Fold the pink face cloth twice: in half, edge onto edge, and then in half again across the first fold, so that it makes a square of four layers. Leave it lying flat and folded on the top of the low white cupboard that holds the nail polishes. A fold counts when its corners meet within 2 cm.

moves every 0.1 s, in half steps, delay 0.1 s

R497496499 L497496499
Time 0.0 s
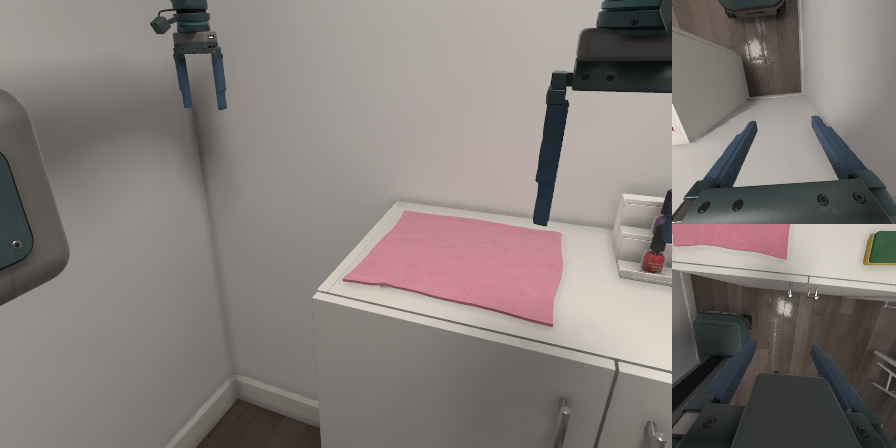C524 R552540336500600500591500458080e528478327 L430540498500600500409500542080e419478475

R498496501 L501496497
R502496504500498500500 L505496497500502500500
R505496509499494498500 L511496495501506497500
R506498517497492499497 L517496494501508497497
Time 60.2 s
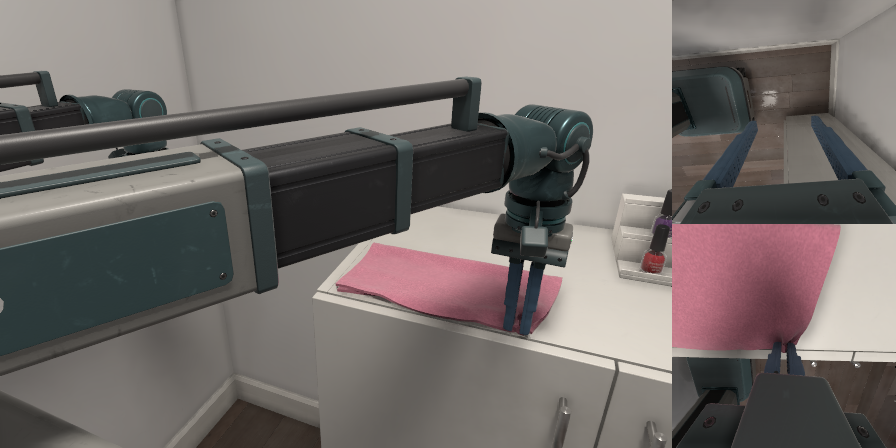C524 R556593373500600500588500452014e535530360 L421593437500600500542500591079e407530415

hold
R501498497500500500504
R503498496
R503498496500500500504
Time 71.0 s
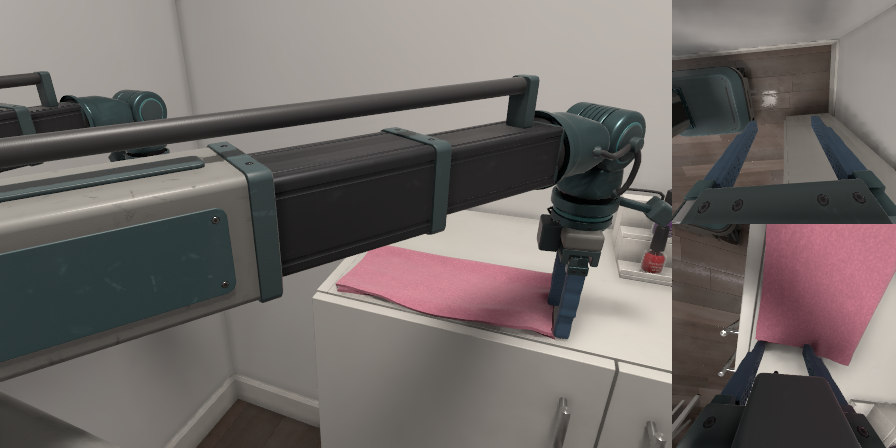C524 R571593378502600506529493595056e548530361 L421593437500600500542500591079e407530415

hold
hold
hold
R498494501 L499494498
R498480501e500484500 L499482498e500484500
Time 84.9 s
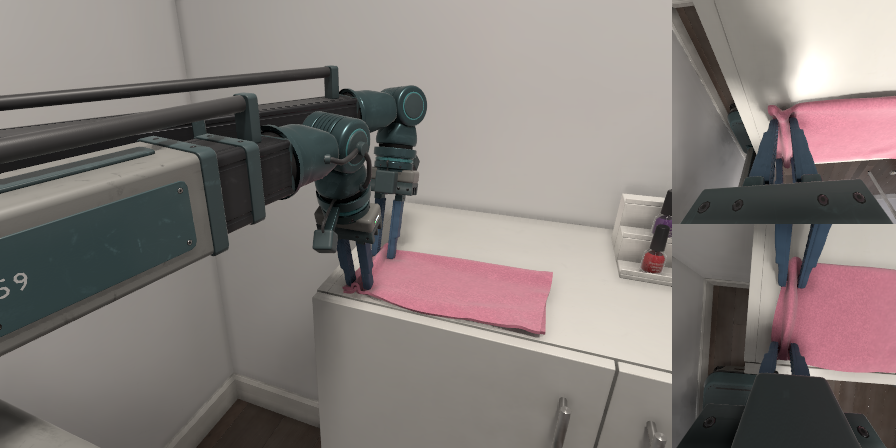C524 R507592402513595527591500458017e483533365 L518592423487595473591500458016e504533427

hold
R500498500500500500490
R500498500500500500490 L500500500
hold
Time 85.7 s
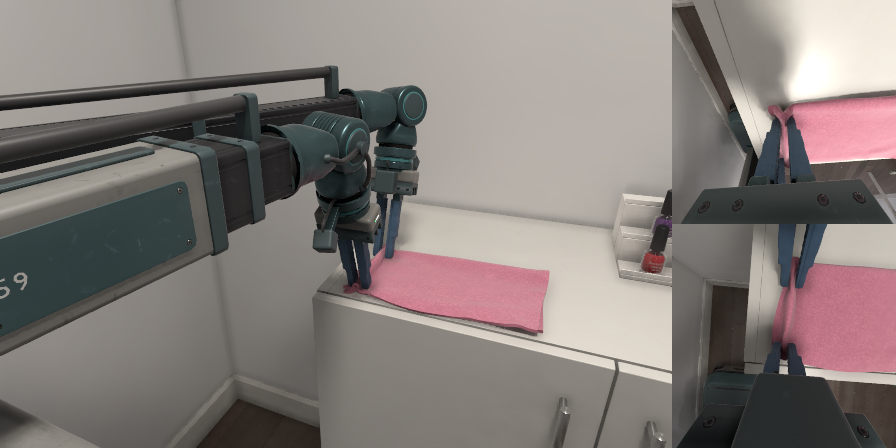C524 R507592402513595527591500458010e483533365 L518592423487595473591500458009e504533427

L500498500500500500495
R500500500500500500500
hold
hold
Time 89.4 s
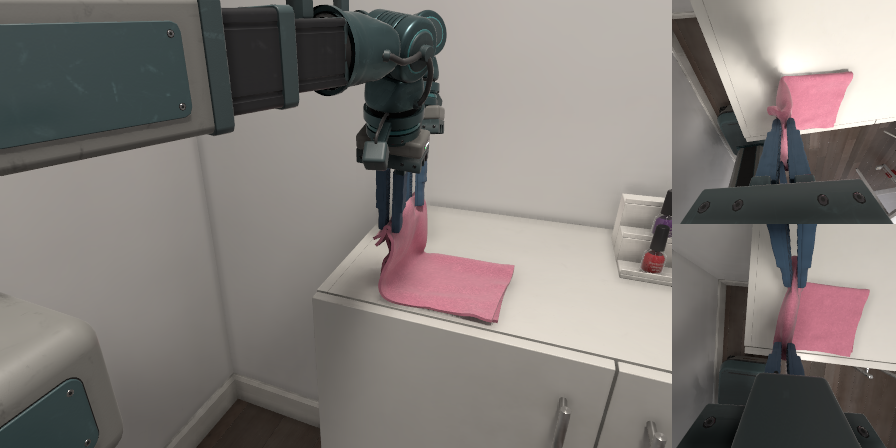C524 R518567397502596526591509459007e497506363 L530567417498597474591490459008e508506421

R528496485500500509500 L532496484501498488500
R528496485500498509500 L529496483501498488500
R526496485499498507500 L528496484499498489500
R524496485499500507500 L526494485500500491500
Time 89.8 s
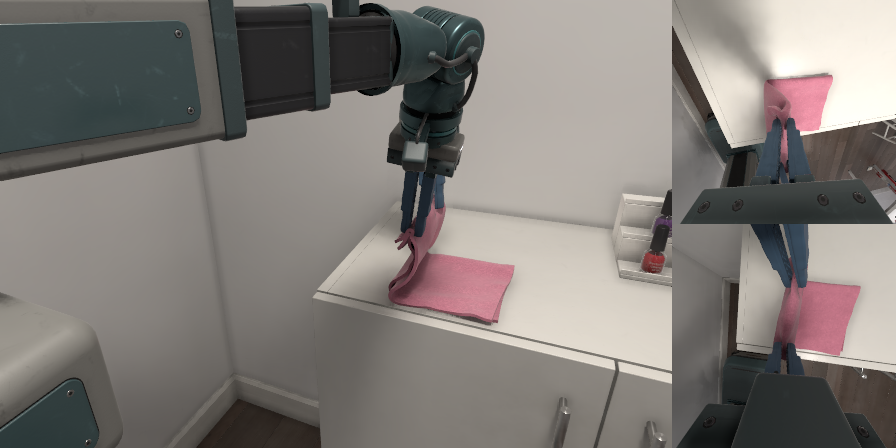C524 R525567394496596526590515460007e507506361 L537567414506596474590484460008e510506418

R520496487498500505500 L522494486500500491500
R518496491500498504500 L517494489501498493500
R512496494 L512496492499498494500
R507496496501500502500 L508496494500500496500
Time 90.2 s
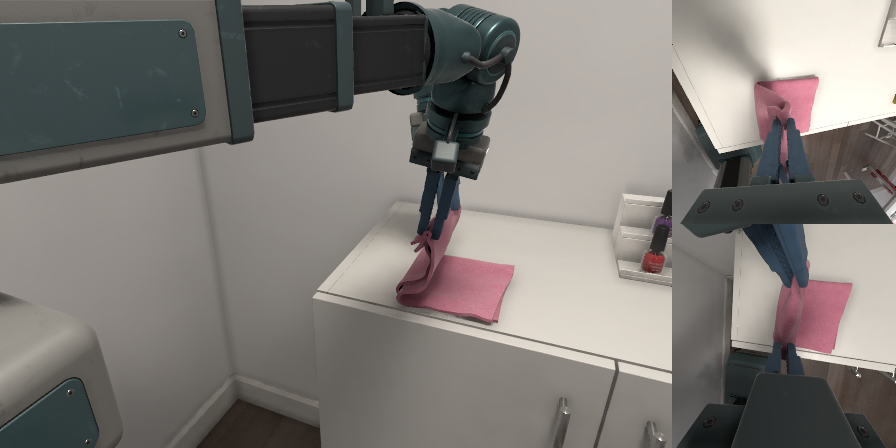C524 R530567391491596526590518461007e515506360 L542567411511596475590479461008e512506416

R503496496499500503500 L504496495
hold
R499496498500500500500
hold
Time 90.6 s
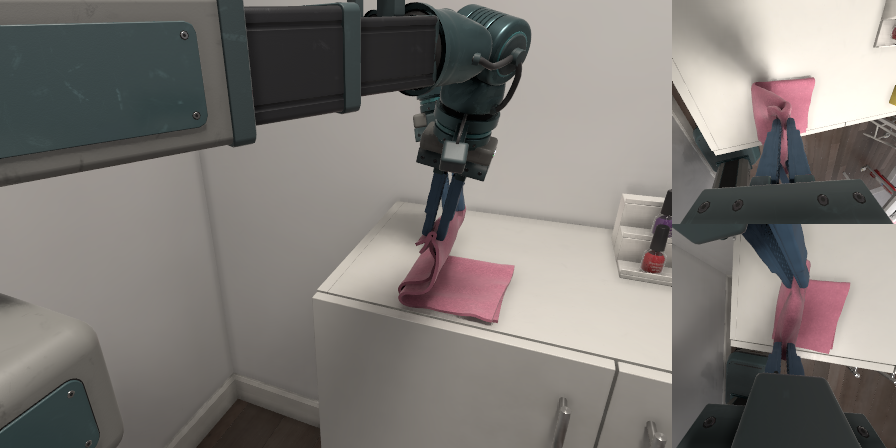C524 R531567391490596525590519461007e517506360 L543567411512596475589478461008e513506415

hold
R497498499 L497498499
R497512499e500516500 L497510499e501516502
R497528499e500532500 L497528499e501532502
R497542499e501542502 L500542500e502542499
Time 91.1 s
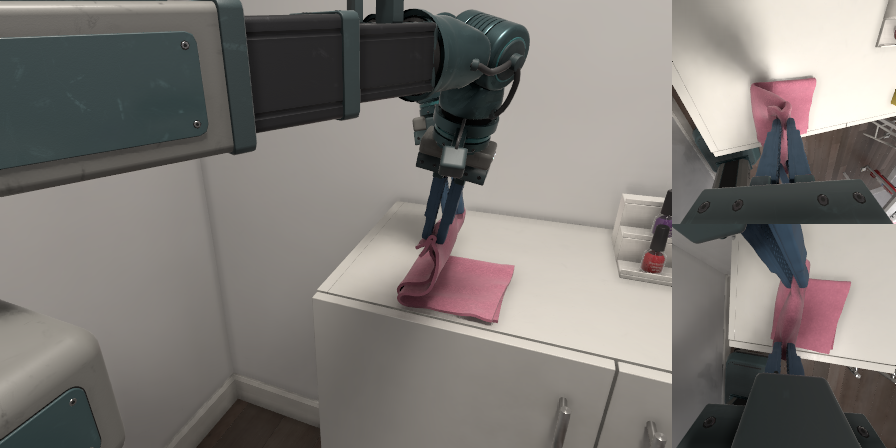C524 R531569391491596525590519460007e517508360 L543569411512596475589478461008e513508415

R497546499e499544503 L500546500e504544498
R497544499e501544502 L497544499e500544500
R497534499e502538499 L497532499e499538503
R497516499 L497516499
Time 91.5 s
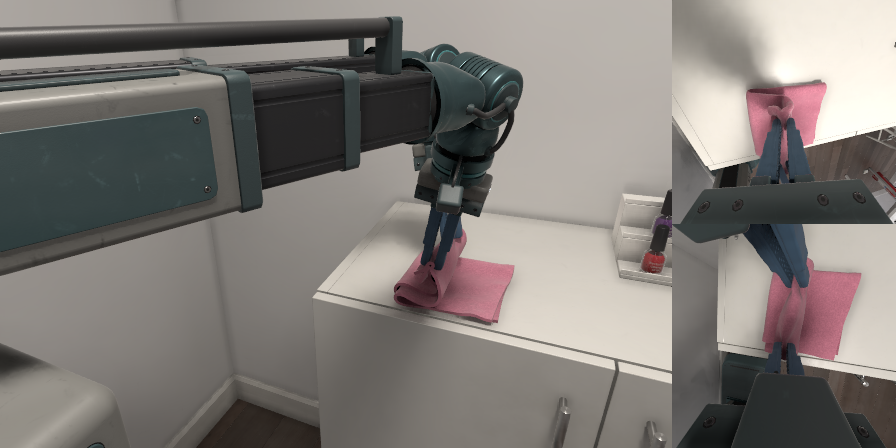C524 R531579391491596525590519460007e516518360 L543579411512596475589479461008e513518415

hold
hold
hold
hold
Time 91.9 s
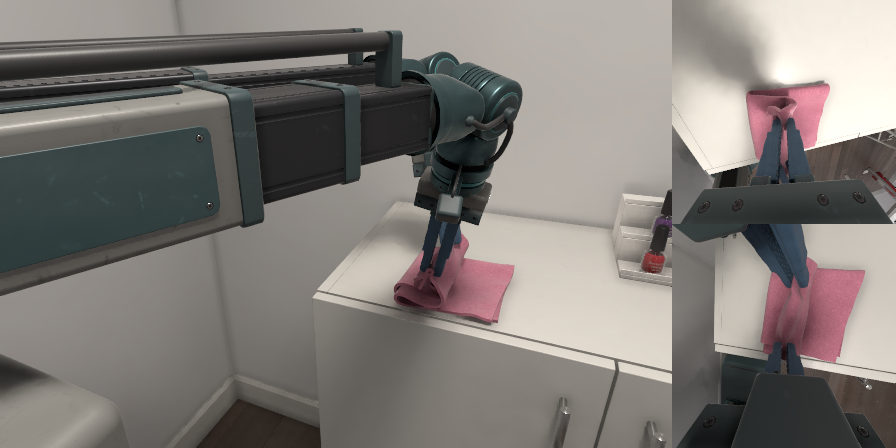C524 R531581391491596525590519460007e517520360 L543581411512596475589478461008e513520415

R497492499 L499492498
R497480499e502484499 L499480498e500484500
R497464499e502468499 L497464499e500468500
R497452499e502460499 L497452499e499460503
R497448499e502456499 L497448499e499456503
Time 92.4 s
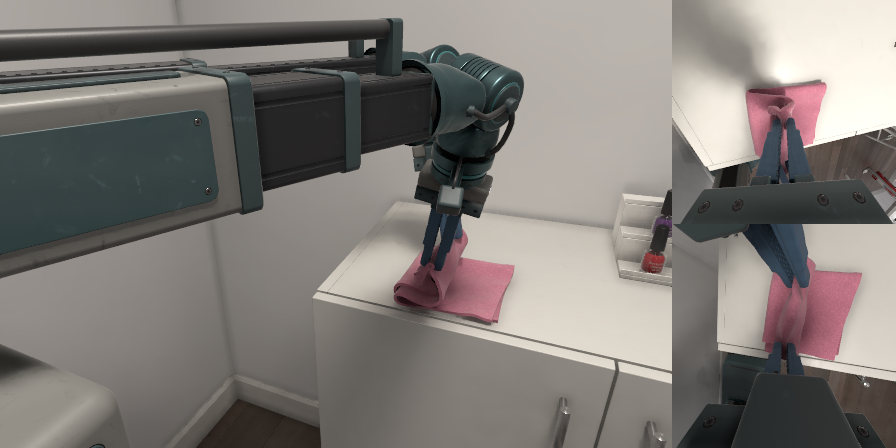C524 R531577391490596525590519461007e517517360 L543577411512596475589478461008e513517415

R497454499e503458501 L497452499e501458502
R497466499e501470502 L497466499e500470500
L497482499
R498494501
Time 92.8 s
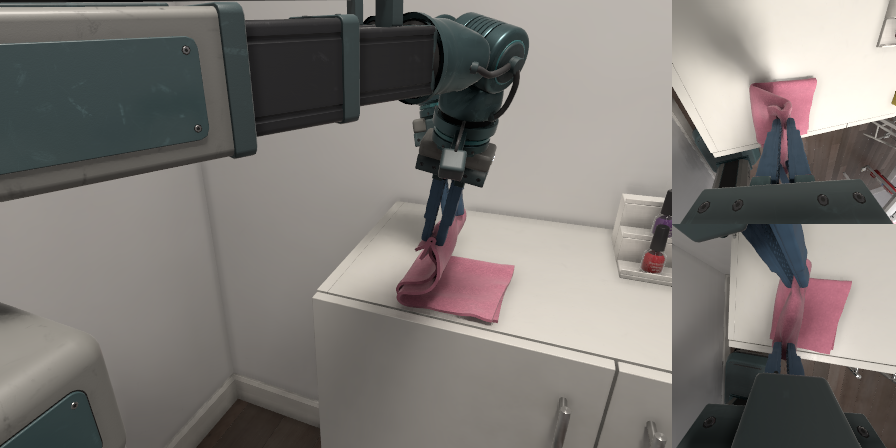C524 R531568391491596525590519460007e516508360 L543568411512596475589478461008e513508415

hold
R497496499
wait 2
R496496500 L496496500
R492496502 L492496502
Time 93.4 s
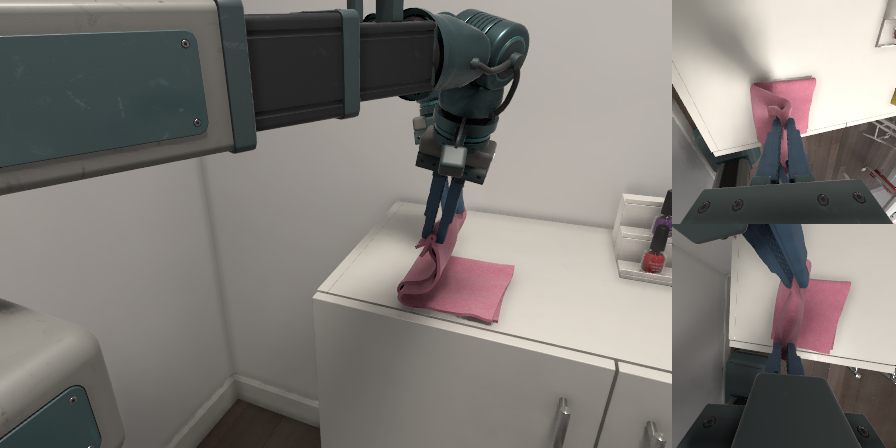C524 R531568391491596525590519460007e517507360 L543568411512596475589478461008e513507415

R488496504 L490496503
R487496505 L489496505
R485496506 L488496504
R485496506 L488496504
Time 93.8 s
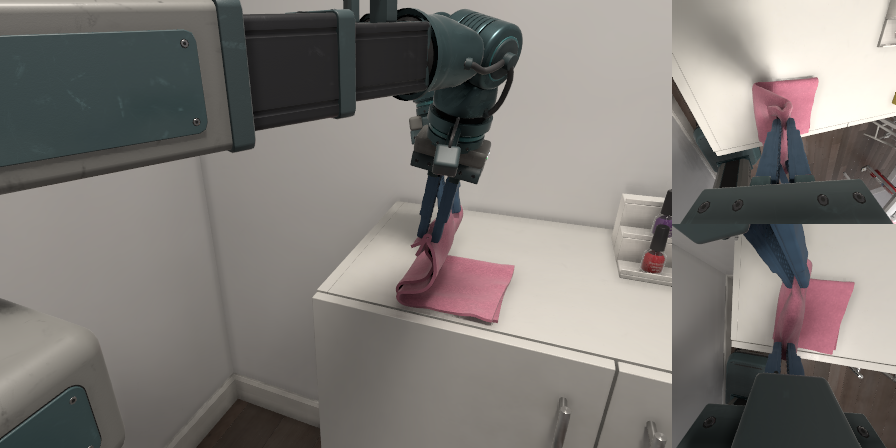C524 R529568392491596525590519460007e515507360 L541568412512596475589478461008e511507415

R488496504 L490496503
R490496503 L490496503
hold
hold
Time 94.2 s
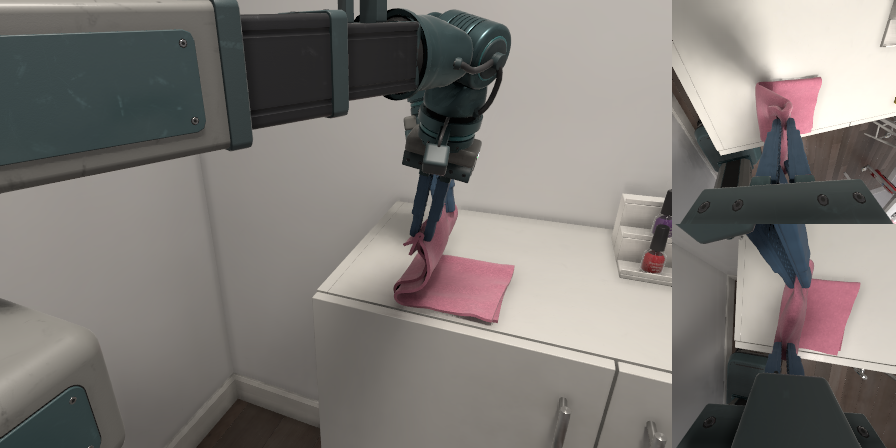C524 R527568393491596525590519460007e513507361 L539568412512596475589478461008e509507416

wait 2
R497498499
R497504499e500508500 L497504499e501508502
R497520499e500524500 L497520499e501524502
R497536499e500538500 L497536499e500538500
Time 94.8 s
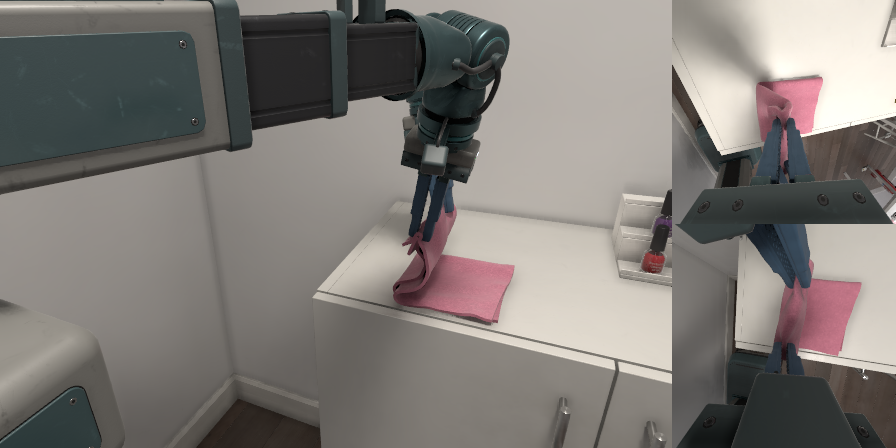C524 R527569393491596525590519460007e513508361 L539568413512596475589478461008e509508416

R497544499e501544502 L500544500e502544499
R497542499e500544500 L499542498e500544500
R497534499e502538499 L497534499e499538503
R497518499 L497516499
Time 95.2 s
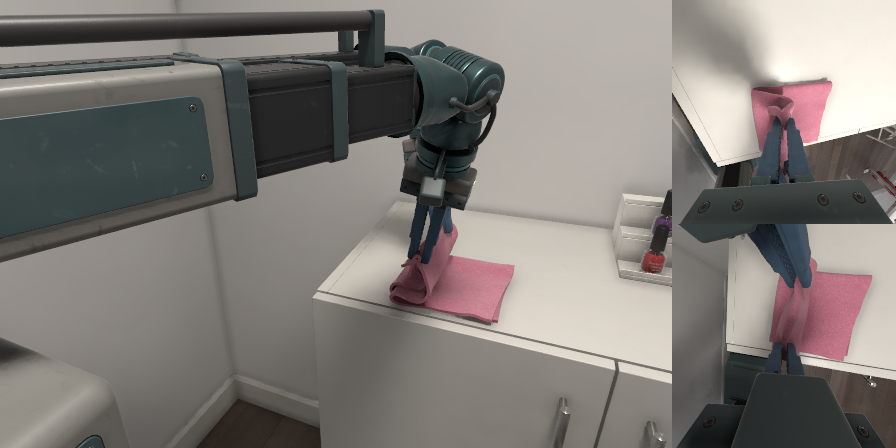C524 R527578393491596525590519460007e513517361 L539578412512596475589478461008e509517416

hold
R497494499 L497494499
hold
hold
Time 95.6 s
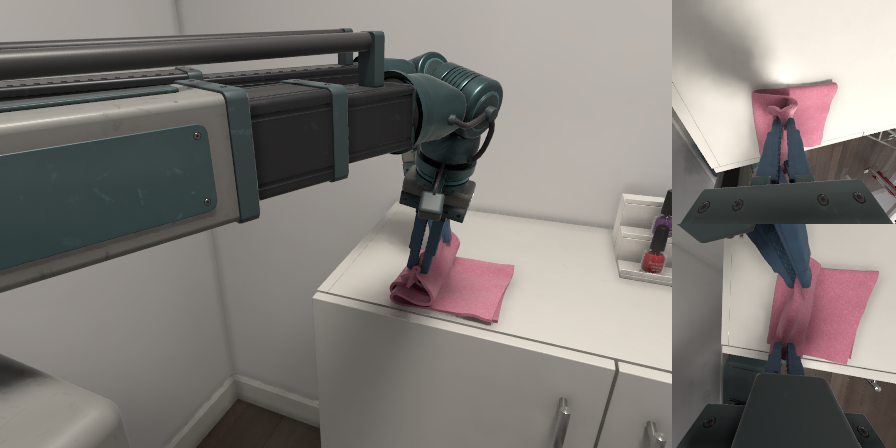C524 R527581393491596525590519460007e513520361 L539581413512596475589478461008e509520416

hold
R501496497 L501496497
R504496495 L504496495
R510496493 L511496495
R513496491 L516496492
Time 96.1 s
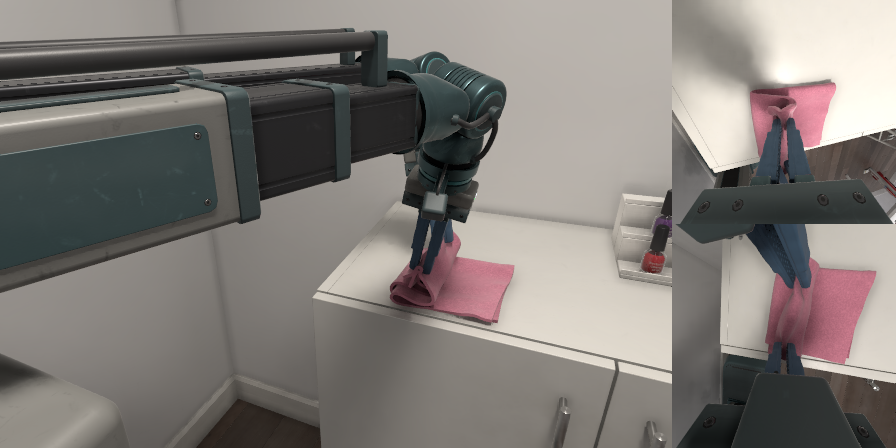C524 R528581392491596525590519461007e513520361 L540581412512596475589478461008e510520416

R517496489 L520496490
R520496490 L521496489
R520496490 L522496486
R519496488 L522496486499500498500
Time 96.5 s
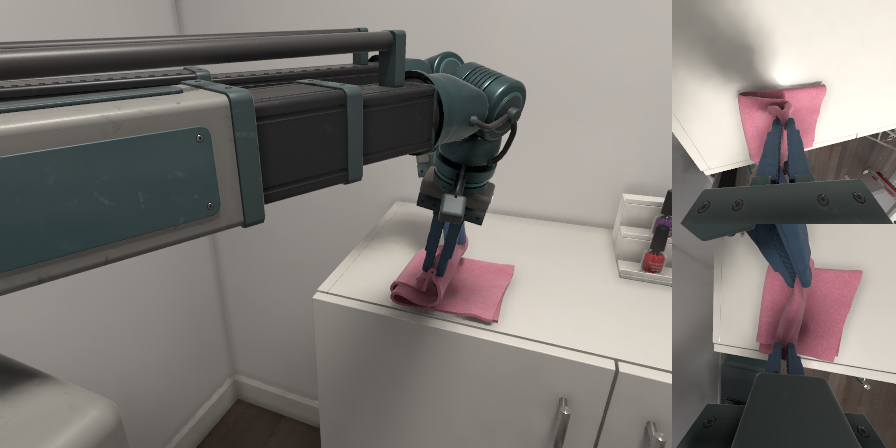C524 R532581390491596526590519461007e517520359 L545581410512596475589478461008e514520414

R517496489 L520494490
R515496490 L516496492
R512496492 L512496492
R506496495 L506496495
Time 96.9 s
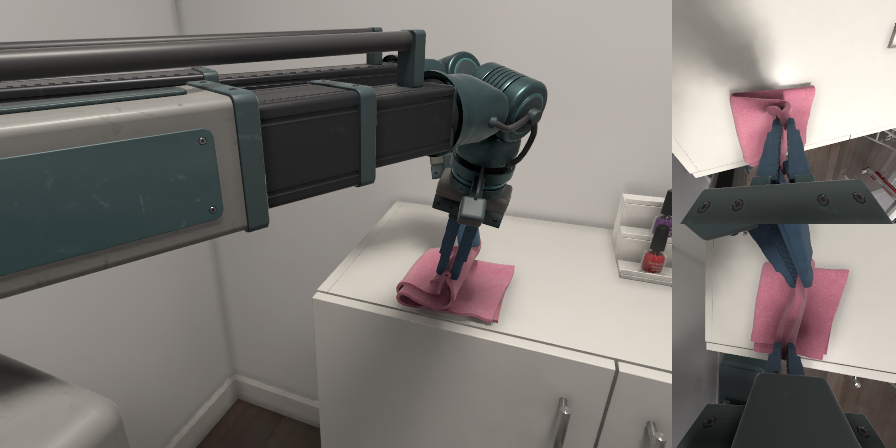C524 R537581388490596526590519461007e521520358 L550581408512596474589478461008e519520413

hold
hold
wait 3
R497500499 L500498500
R497502499 L500502500
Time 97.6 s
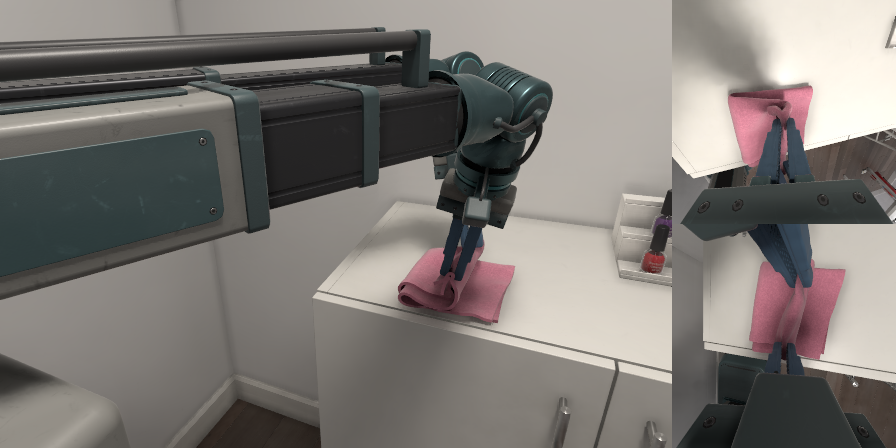C524 R537581388491596525590519460007e522520357 L550581407512596474589478461008e520520412

R497502499 L497504499
R499502498 L497502499
R499504498 L497504499
R497506499 L499506498
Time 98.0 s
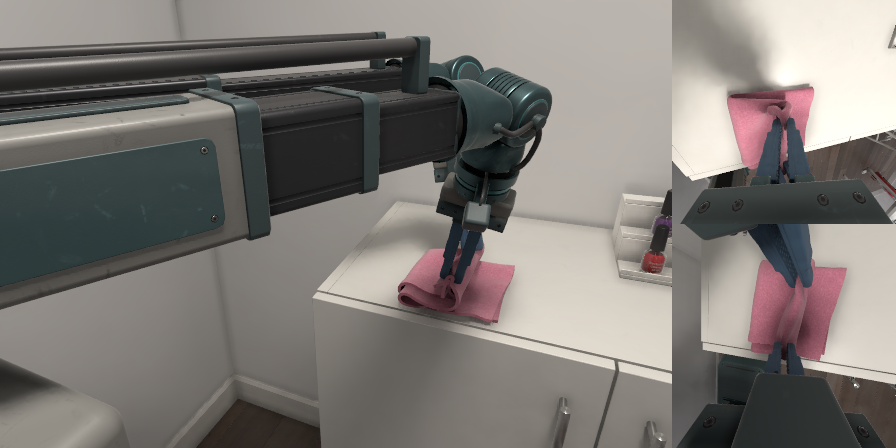C524 R537582388491596526590519460007e522522357 L550582407512596474589478461008e520522412

R497506499 L499504498
R497504499 L497504499
R497504499 L497504499
R497502499 L498502501
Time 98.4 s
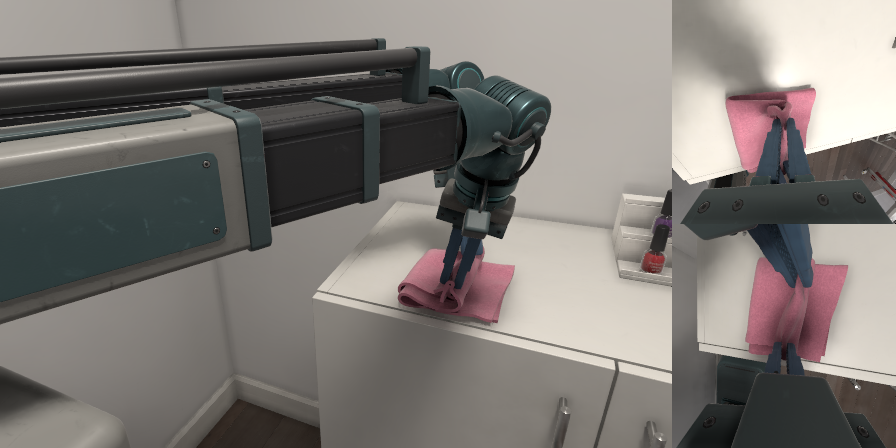C524 R537584388491596525590519460007e522524357 L550584407512596474589478461008e520524412

R497502499 L498502501
L497500499
R497498499
L499496498
